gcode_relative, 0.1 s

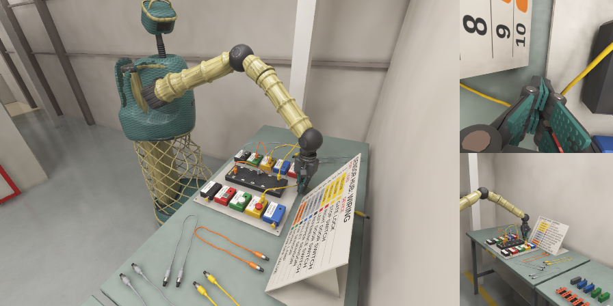R 841 -573 887, 0 0 -100, -84 54 0, 0. Base. Camera 675 -1313 1510, -16 84 -52, 99 16 -5

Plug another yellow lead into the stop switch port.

G91 G1 X15.1 Y12.1 Z-1.8 A0.0 B0.1 C-3.0 S0.0
